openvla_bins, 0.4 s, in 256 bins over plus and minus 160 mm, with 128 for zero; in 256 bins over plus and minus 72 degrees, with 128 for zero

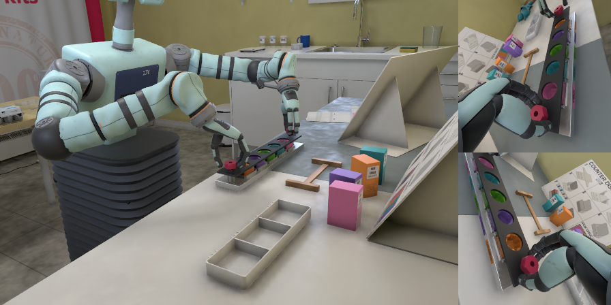R 1 24 900, 3 94 33, 100 0 -8, 31, tips 12 18 104, 20 61 105, 5 62 105. L 179 -68 1137, 5 94 35, -18 -33 93, 30, tips 14 -19 105, 20 -60 105, 6 -62 105. Base. Camera 384, -5 -94 -33

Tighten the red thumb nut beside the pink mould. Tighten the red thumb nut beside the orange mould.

129 128 127 125 45 98 99 128 128 128 128 128 128 128 128 128 127 129 127 124 44 98 98 127 129 128 128 128 128 128 128 128 128 128 128
